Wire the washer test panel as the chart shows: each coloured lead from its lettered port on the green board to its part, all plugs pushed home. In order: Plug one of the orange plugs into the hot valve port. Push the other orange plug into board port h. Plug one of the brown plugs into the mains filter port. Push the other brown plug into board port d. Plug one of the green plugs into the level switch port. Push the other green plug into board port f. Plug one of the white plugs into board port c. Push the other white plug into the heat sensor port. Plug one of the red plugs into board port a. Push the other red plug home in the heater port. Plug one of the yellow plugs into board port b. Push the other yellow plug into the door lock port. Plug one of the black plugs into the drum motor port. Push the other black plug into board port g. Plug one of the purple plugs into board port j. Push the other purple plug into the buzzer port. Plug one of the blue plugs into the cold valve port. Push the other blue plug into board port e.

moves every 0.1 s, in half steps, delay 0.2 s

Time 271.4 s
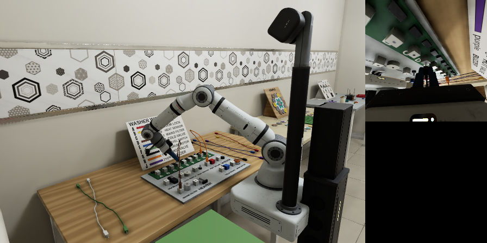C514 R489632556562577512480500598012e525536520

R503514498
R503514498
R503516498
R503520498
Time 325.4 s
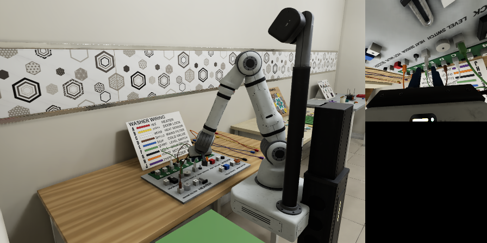C514 R515620535485577562403500476026e579496494

R507430499475486491500
R508430501477486490500
R510426503476486489500
R511422504473484488500
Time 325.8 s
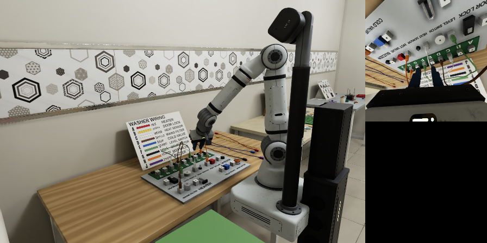C514 R517604535484587547406500466026e599494492

R520424512469484486500
R532430521468484485500
R551450542469488484500
R571472561471494482500
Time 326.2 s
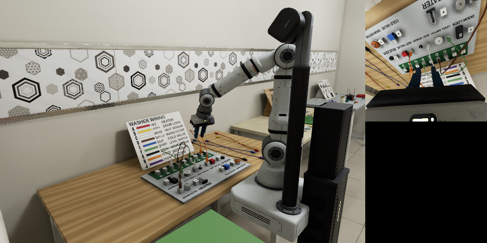C514 R522587537489597523411500455026e607494489

R581494571472498484500
R581506574475498484500
R581514574478500485500
R581516576478500485500
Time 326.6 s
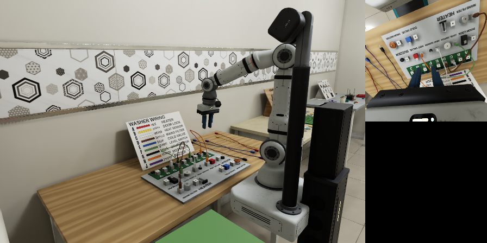C514 R537583551498600503412500452026e603494490

R582526575478500485500
R579538575476500483500
R579548570476500483500
R580554569476500483500
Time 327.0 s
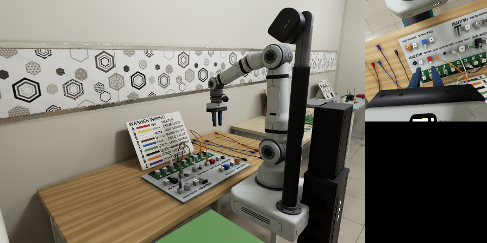C514 R552586564506599488412500452026e595495502

R579556565478500485500
R576556565478500485500
R575556563478498485500
R575558563478498485500
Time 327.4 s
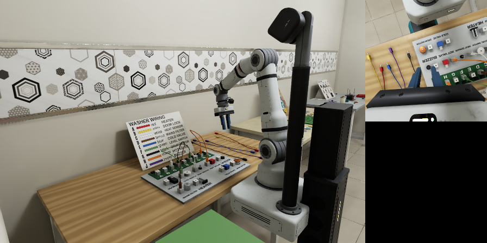C514 R567597578516594471412500452026e590499522

R577560562478500485500
R577562562476500483500
R575562563476498483500
R572560563478498485500
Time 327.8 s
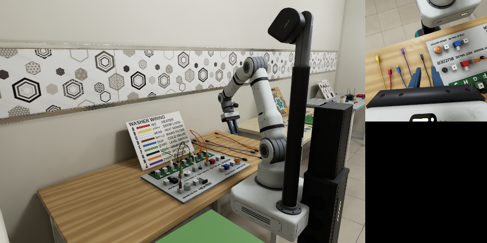C514 R583608591524586456412500452026e589510544

R572558563478500485500
R572558563478500485500
R574558564478498485500
R575556566476498486500
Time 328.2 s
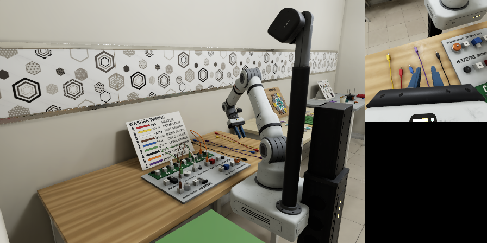C514 R598620604532575442412501452026e591527565

R575558566476498486500
R568556561479498486500
R543536538487498490500
R516514513
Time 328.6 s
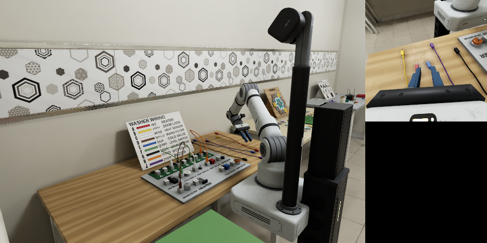C514 R613631618539560430413500451026e596551582

hold
hold
R510512484502496499500
R521522468500492500500
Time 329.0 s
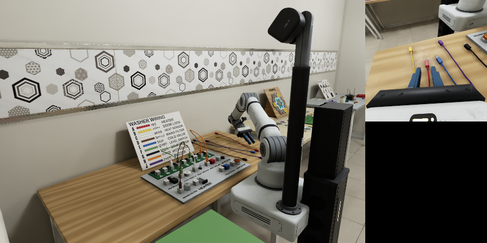C514 R616634621541556428413501451026e597555583

R523528461500490500500
R518528465500490500500
R513524472
R511520479
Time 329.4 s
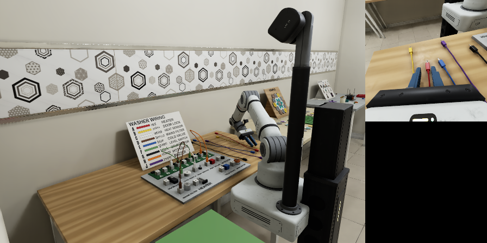C514 R620639615545556431416501446026e598550581

R509516488
R503510495
hold
R502502499
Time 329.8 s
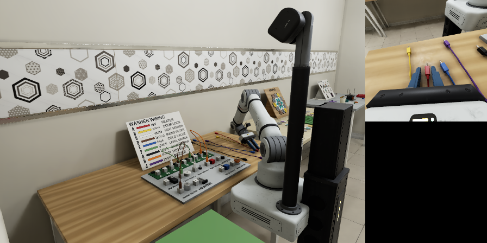C514 R622643612546556431416501445026e598550581

R502502499500498500474
hold
R500502497500500500500
hold
hold
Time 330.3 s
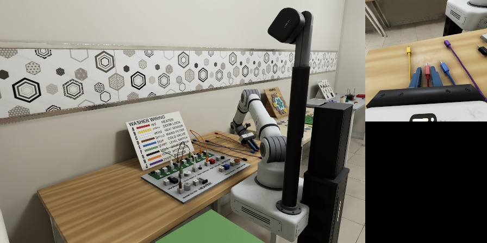C514 R622643611546556432417501444013e598550581

hold
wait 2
R496474501504500502500
R490444503508502507500
R477418506512502509500
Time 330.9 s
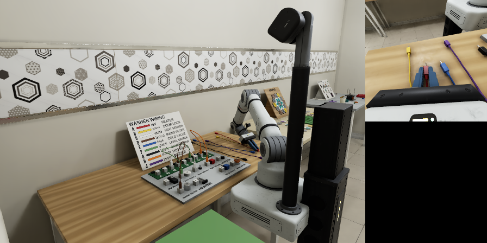C514 R622641611546557432417501445012e598548580

R466412509515502509500
R454404513517502509500
R450398511521502511500
R450396511523502513500
